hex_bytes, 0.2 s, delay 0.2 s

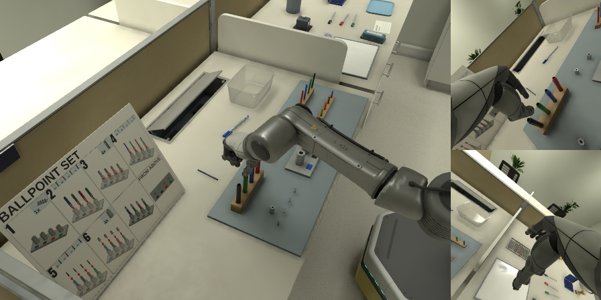R 477 447 1378, 0 100 0, -89 0 46, 104, tips 9 -10 133, 25 112 135, 7 113 135, -11 113 131. L 46 725 699, -4 100 6, 53 7 -84, 11, tips 15 -31 135, 17 -69 136, 7 -47 80, -11 -44 71. Base. Camera 865, 0 69 73, 100 -1 0

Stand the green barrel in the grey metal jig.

80080080080080080000080080080080080080080080080080080080086182289C800800800E67800800800800800800800800800800800800800800800
